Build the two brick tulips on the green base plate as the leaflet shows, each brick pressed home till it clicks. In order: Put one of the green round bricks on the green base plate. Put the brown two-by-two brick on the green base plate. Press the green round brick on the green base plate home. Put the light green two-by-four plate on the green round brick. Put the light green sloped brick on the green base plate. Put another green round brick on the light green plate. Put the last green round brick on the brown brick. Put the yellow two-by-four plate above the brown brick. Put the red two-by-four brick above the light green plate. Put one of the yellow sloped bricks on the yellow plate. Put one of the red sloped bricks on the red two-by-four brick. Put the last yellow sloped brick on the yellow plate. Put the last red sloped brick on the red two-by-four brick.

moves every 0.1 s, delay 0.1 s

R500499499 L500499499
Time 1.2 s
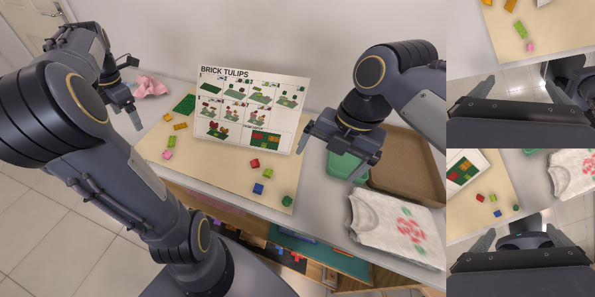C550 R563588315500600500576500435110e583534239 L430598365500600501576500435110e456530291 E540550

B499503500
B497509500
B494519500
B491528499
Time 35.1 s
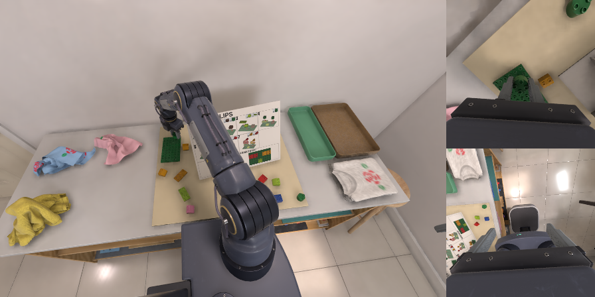C555 R603586255500600500513500401110e567533185 L441693408500600501579501439031e480588358 E582555

L496513495500503500500
L498510498
hold
hold
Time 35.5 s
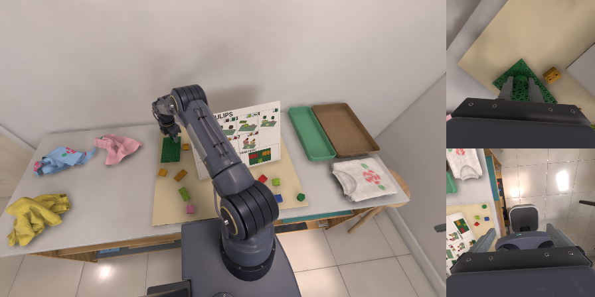C555 R603586255500600500513500401110e567533185 L439698407500600501576500435031e479591358 E582555

hold
L500500499
hold
L500501500
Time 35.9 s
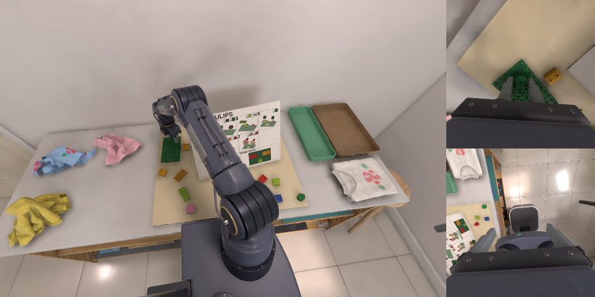C555 R603586255500600500513500401110e567533185 L439699407500600501576501435031e479591358 E582555

L500501501
L500501501
L500500501
hold
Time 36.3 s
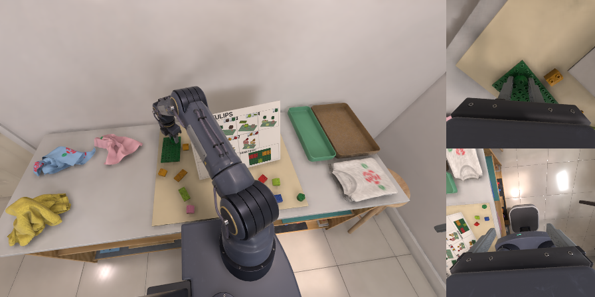C555 R603586255500600500513500401110e567533185 L439699407500600501576500435031e479593359 E582555

hold
hold
L500499499501499500500
hold
L500500499
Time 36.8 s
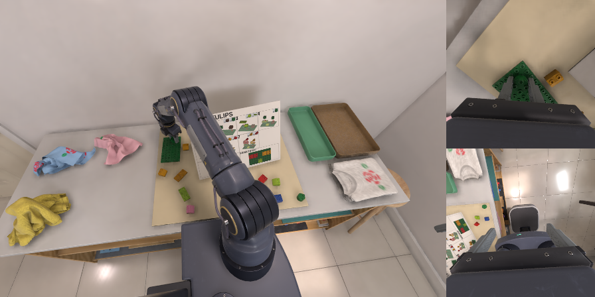C555 R603586255500600500513500401110e567533185 L439699407500600501577501436031e479592359 E582555

L500501499
L500502499
L499502499
L499502499
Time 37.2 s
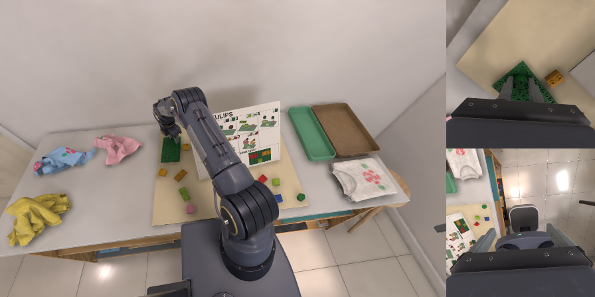C555 R603586255500600500513500401110e567533185 L439700407500600502577501436031e478593359 E582555

L500502499
L500503498
L500504498
L500505498
L501506498
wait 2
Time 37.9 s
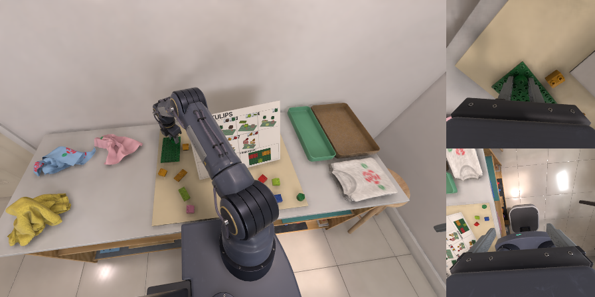C555 R603586255500600500513500401110e567533186 L439701408500600502577501436031e478594359 E582555

L501506499
L500507499
L500508499
L500509499500500500500
L500510500
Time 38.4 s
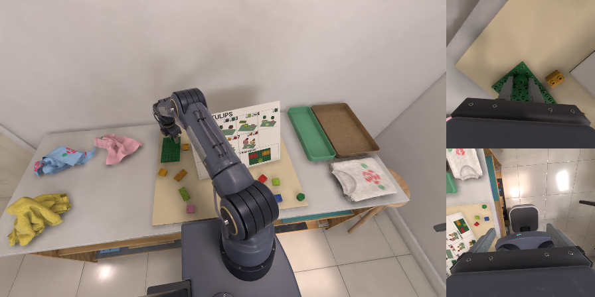C555 R603586255500600500513500401110e566533186 L439701408500600501577501436031e478594359 E582555

L500511500
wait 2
L500512500
L500514500
L501515499
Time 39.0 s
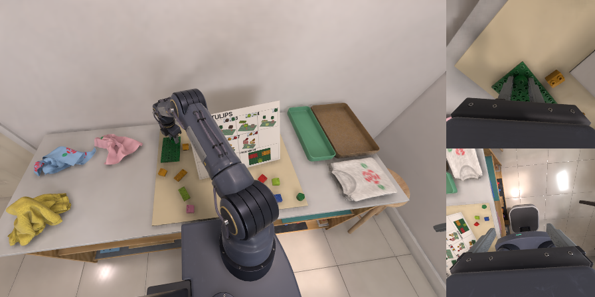C555 R603586255500600500513500401110e566533186 L439701409500600501577500436031e478595360 E582555

hold
L500517499
hold
hold
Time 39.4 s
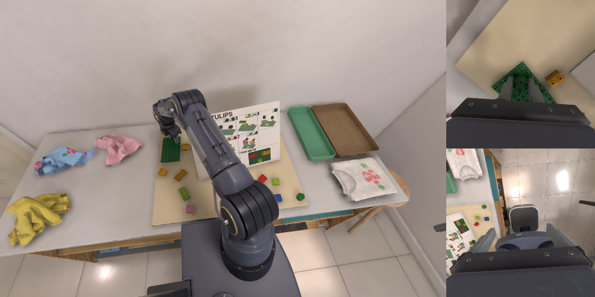C555 R603586255500600500513500401110e566533187 L439701409501600501577501436031e477595360 E582555

hold
L500515500
L500511500
L500508500
L500505500
L500502500
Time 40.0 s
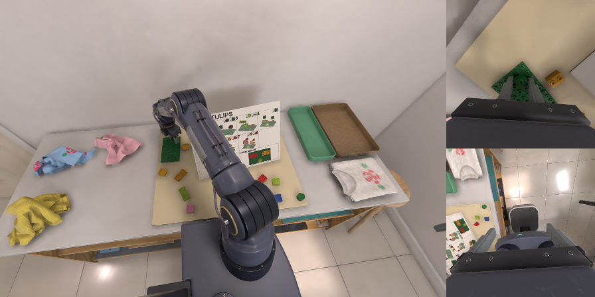C555 R603586255500600500513500401110e567533186 L439700408501600501577500436031e478594359 E582555

L500499499
L501498499
L501497499
hold
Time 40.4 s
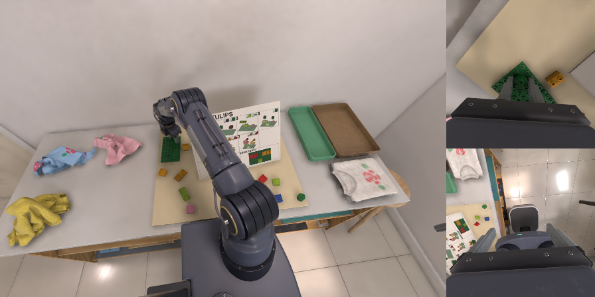C555 R603586255500600500513500401110e567533185 L440700408500600501577501436031e479593359 E582555

L500497499
hold
L500499499
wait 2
L500501499
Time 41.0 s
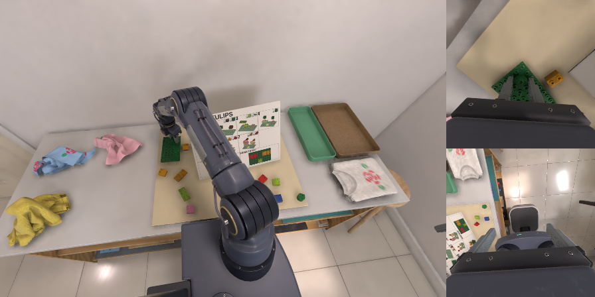C555 R603586255500600500513500401110e567533185 L440700408500600501577501436031e479593359 E582555

L499502499500500500517
hold
hold
hold
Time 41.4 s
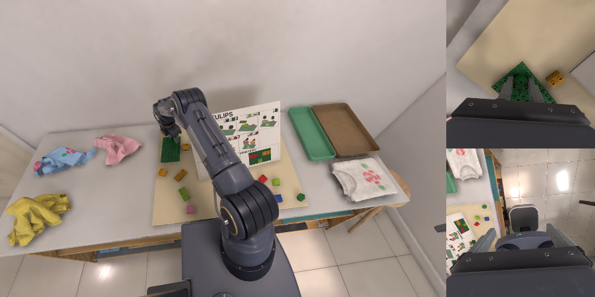C555 R603586255500600500513500401110e567533185 L439700408500600501577501436038e478594359 E582555

hold
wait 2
L501496499
L501491498
L501483499
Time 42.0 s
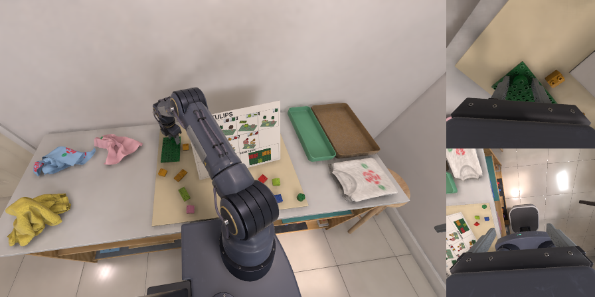C555 R603586255500600500513500401110e567533185 L440700407500600501577501436048e479592358 E582555

L500478501500499500500
L503480504500495500500
L507486506500490500503
L512493509500487500500
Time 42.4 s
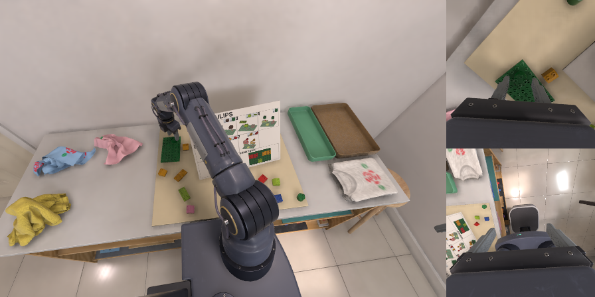C555 R603586255500600500513500401110e567533185 L440692409500600501580501440048e481587358 E582555

L513496512500485500505
L514498513500483500500
L513499512500483500507
L513498513500484500500
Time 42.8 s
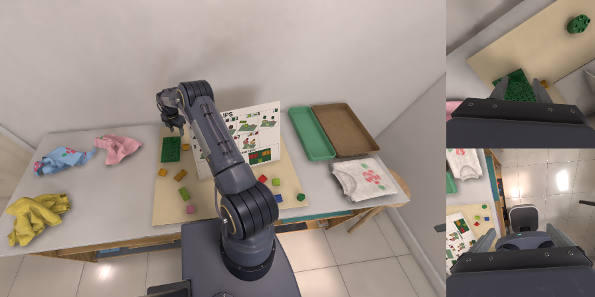C555 R603586255500600500513500401110e567533185 L446691414500600501592501460055e485588361 E582555

L514498513500483500500
L517500513500483500500
L521502513500484500500
L526501513500485500500
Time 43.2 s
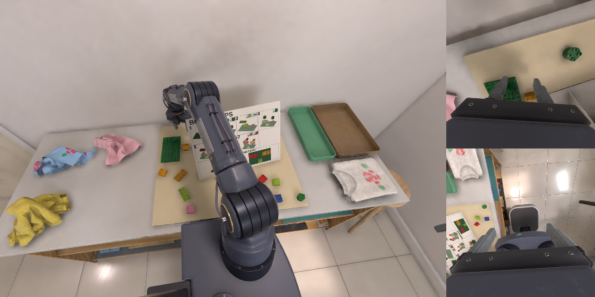C555 R603586255500600500513500401110e567533185 L452691420499600501599501483055e490591364 E582555

L528500512500485500500
L528501512500485499500
L525501511500487499500
L517501507500491500500
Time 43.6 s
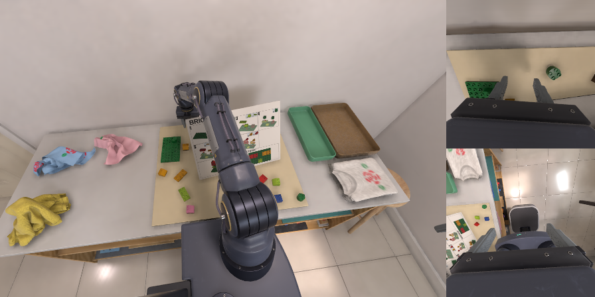C555 R603586255500600500513500401110e566533185 L464692425500600500600500505055e497592366 E582555

L511500503501495500500
L505500500501497500500
L502499499500499500500
hold
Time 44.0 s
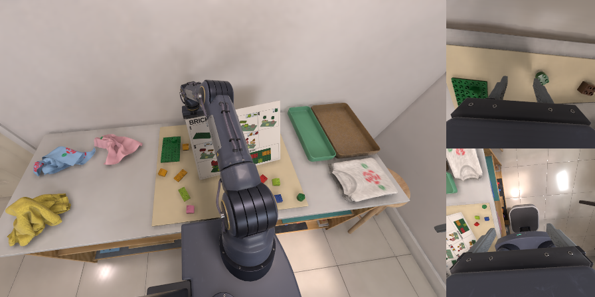C555 R603586255500600500513500401110e566533185 L468692427500600501599500513055e499592366 E582555

hold
L505499500
L512499501500501500500
L523498502500502500500
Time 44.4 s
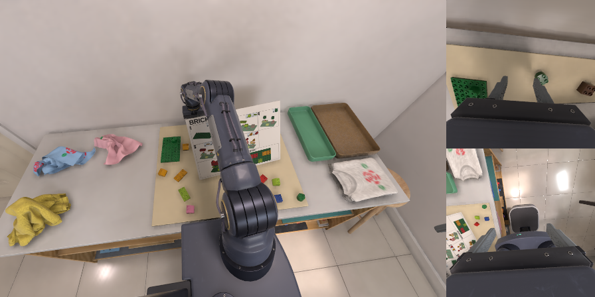C555 R603586255500600500513500401110e567533185 L470692427500600500599500512055e500592367 E582555

L531498503500503500500
L538498506501504500500
L543500506500504500500
L545500506500504500500
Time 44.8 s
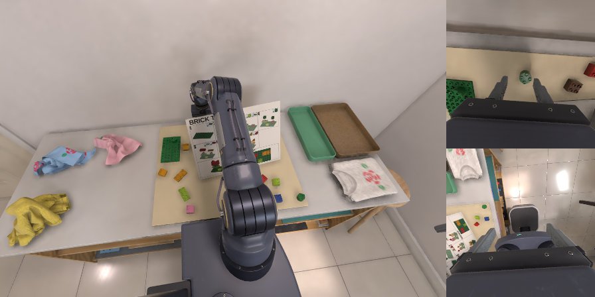C555 R603586255500600500513500401110e566533185 L484692429499600501600500508055e509589367 E582555

L544500503500504500500
L546500499500505500500
L543502494500506500497
L539502493500507499500
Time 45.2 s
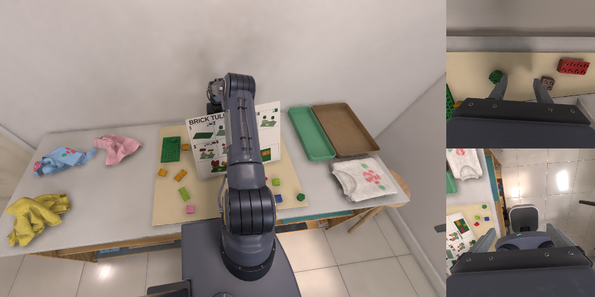C555 R603586255500600500513500401110e566533185 L503692430499600500600501501055e519586367 E582555

L533502493500506499500
L525502494500504500500
L516502496500503500500
L507500498
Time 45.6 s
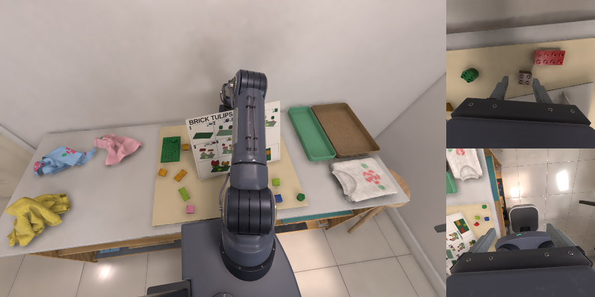C555 R603586255500600500513500401110e566533185 L515694428499600501600501493052e524585367 E582555

hold
hold
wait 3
L499501498
L499503498500500500497
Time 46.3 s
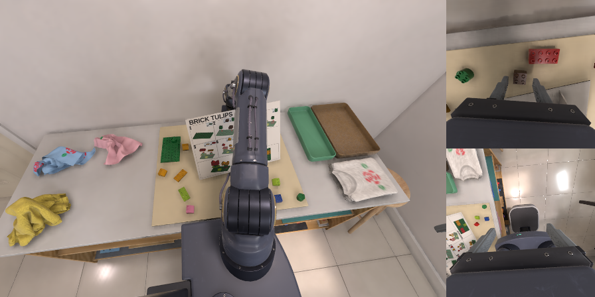C555 R603586255500600500513500401110e566533185 L517694428500600500600500492052e524585367 E582555

L499507498
L499510498
L498512498
L497511500501501500497
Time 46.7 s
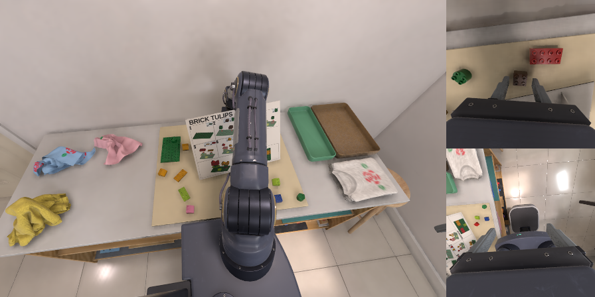C555 R603586255500600500513500401110e566533185 L517698427500600500600500493049e524587368 E582555

L498509500
L499505499
hold
hold
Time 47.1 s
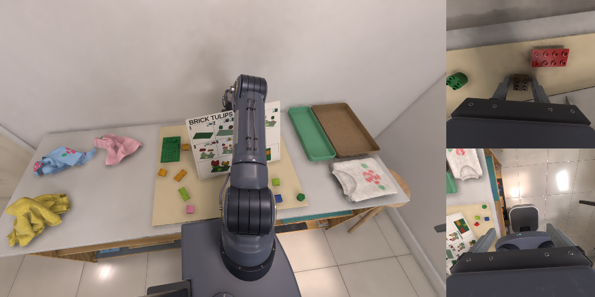C555 R603586255500600500513500401110e566533185 L516701427500600501600501492046e524590368 E582555

L499499499
hold
L499499499500500500460
L500499499500500500460
L500499499500500500460
hold
L499499499500500500469
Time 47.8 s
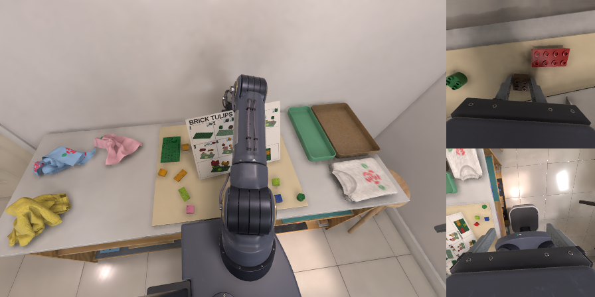C555 R603586255500600500513500401110e566533185 L516701427499600501600501492031e524590368 E582555

hold
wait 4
L499494499
L499488500
L496479503
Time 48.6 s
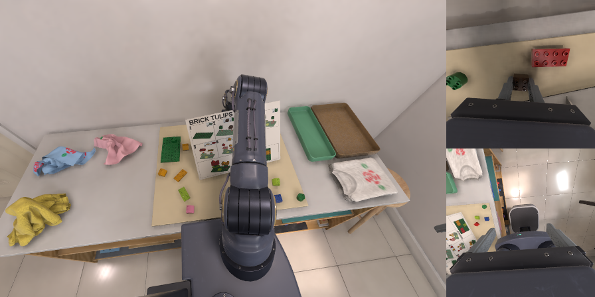C555 R603586255500600500513500401110e566533185 L516700427499600501600501492030e524588368 E582555

L490475505500499500500
L477480505500496500500
L464488504500493500500
L457491504500492499500
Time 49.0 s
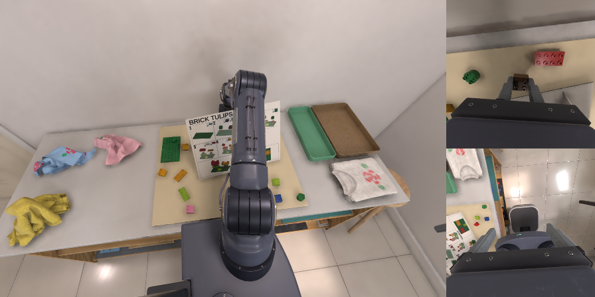C555 R603586255500600500513500401110e566533185 L509692429499600500600501495030e520585367 E582555

L455491504500493499500
L456494499500495500500
L455496493500497501500
L456498489501498500500
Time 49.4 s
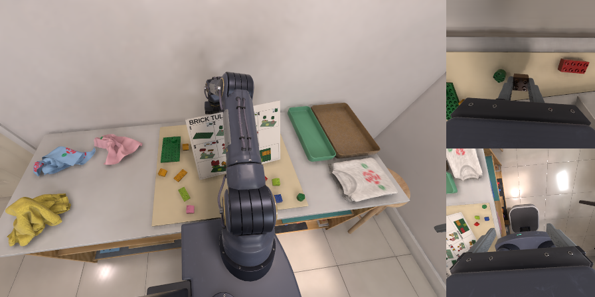C555 R603586255500600500513500401110e566533185 L491689430500600500600500504030e510587367 E582555

L455498488501498500500
L454498488500498500500
L454498487
L457499485500499500500
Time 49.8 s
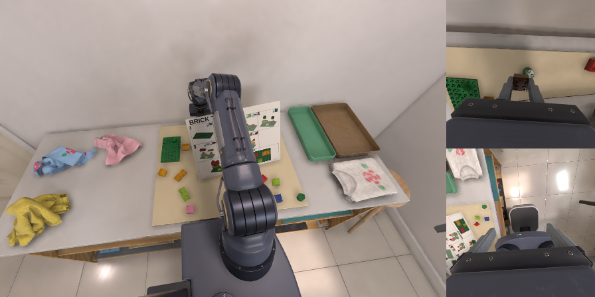C555 R603586255500600500513500401110e566533185 L472689426500600500600500507030e500587366 E582555

L460498482500498501500
L464499476
L468500469
L471500464
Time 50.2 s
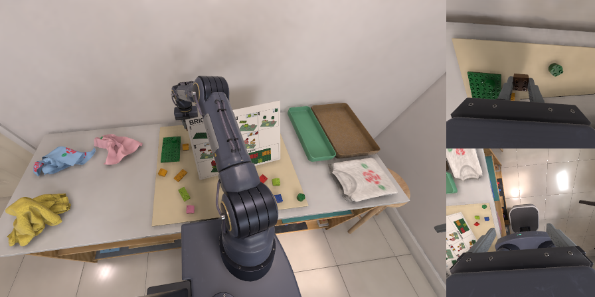C555 R603586255500600500513500401110e567533185 L456689417499600500600501509030e492585362 E582555

L474499462
L475498460
L477499460
L482502458
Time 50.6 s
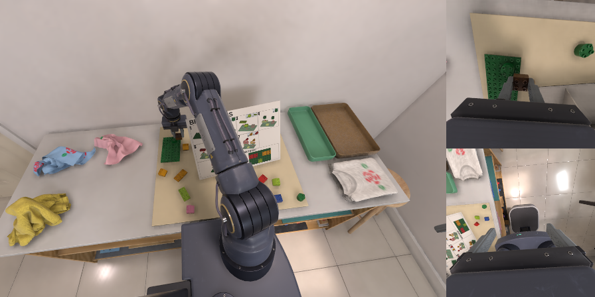C555 R603586255500600500513500401110e567533185 L445689402499600501600501509030e486578357 E582555

L489506458
L495511466
L498516474
L500517485
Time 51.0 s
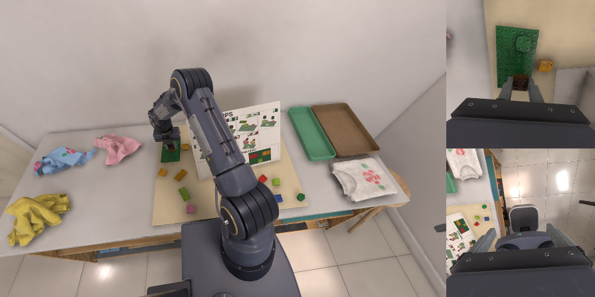C555 R603586255500600500513500401110e567533185 L440692386499600500600501509030e482575354 E582555

L500514494
L500508498
hold
hold
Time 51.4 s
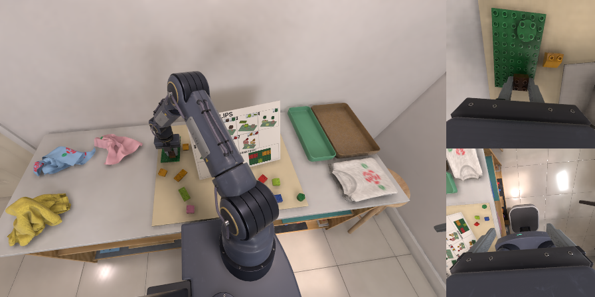C555 R603586255500600500513500401110e567533185 L440698384499600500600501509030e481577355 E582555

L500499500
hold
L500501500
L500502499
L500503499
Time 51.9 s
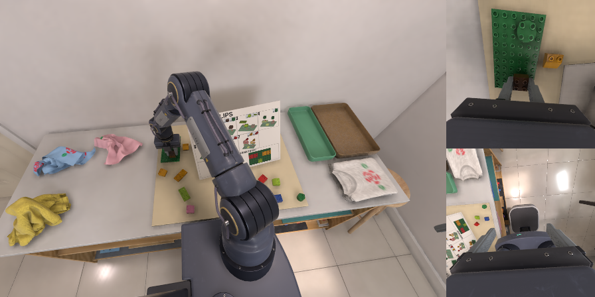C555 R603586255500600500513500401110e567533185 L440698384499600500600501509030e481578355 E582555

L500503500
L500502499
L500503499
L501504499
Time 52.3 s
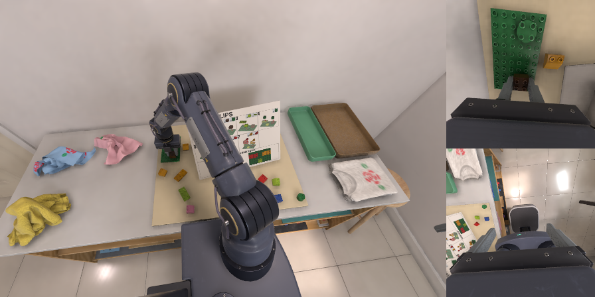C555 R603586255500600500513500401110e567533186 L440699384499600501600501509030e480579355 E582555

L501505499
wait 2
L501503500
L501501500
L502501500
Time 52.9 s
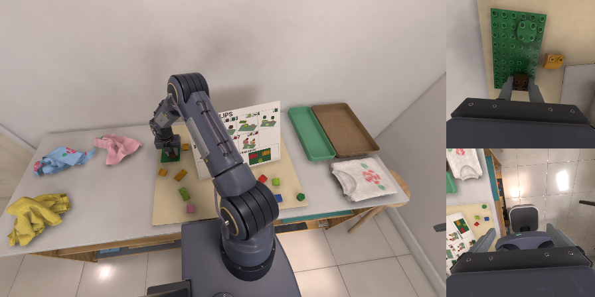C555 R603586255500600500513500401110e567533186 L440699385499600500600501509030e481579355 E582555

L502501499
hold
L501503499
L501504499500500499500
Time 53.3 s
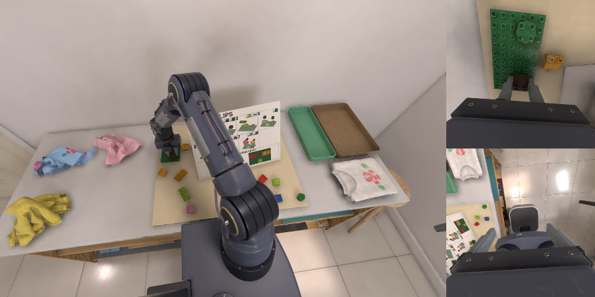C555 R603586255500600500513500401110e567533186 L440699385499600500600501509030e481579355 E582555

L501505499
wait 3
L501504499
L501503499
hold
L501503498
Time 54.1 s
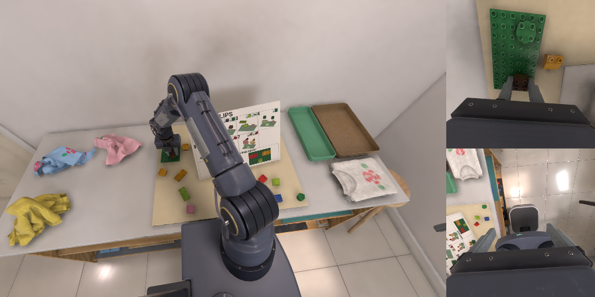C555 R603586255500600500513500401110e567533186 L440699385499600500600501509030e481579355 E582555

hold
L502502498
hold
hold
L502502497
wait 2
L501502497
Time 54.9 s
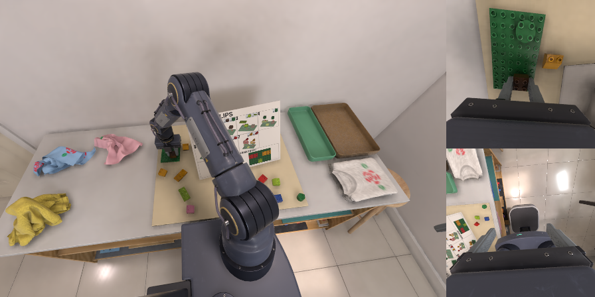C555 R603586255500600500513500401110e567533185 L441699384499600501600501509030e481578355 E582555

hold
hold
L501502497
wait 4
L501503498
L500504497
L500505497
L501506497
L501508496
L501509497
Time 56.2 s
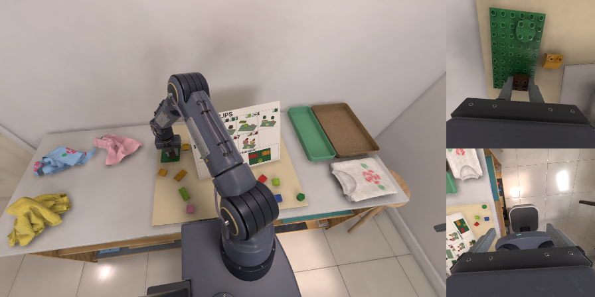C555 R603586255500600500513500401110e566533186 L440699384499600501600501509030e481578355 E582555

L501510497
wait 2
L501507497
L501504497
L500502497
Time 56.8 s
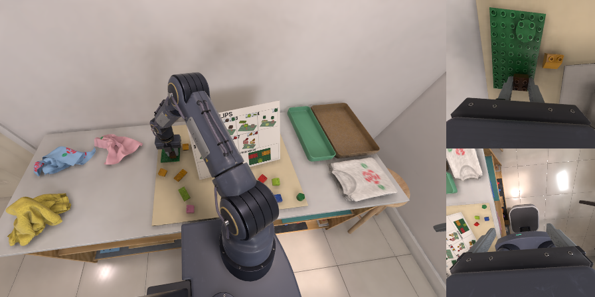C555 R603586255500600500513500401110e567533186 L440699384498600500600501509030e481578355 E582555

L499499497
L499498497
L500496499
hold
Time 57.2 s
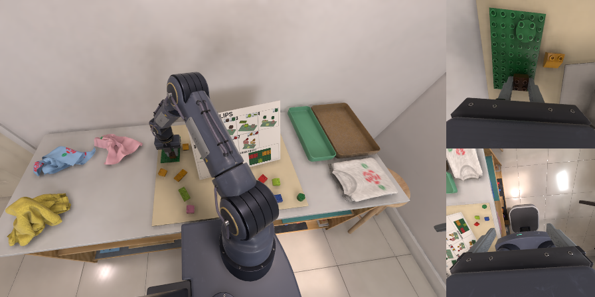C555 R603586255500600500513500401110e567533185 L441698383499600500600501509030e481578355 E582555

hold
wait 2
L499501499
hold
L500501499
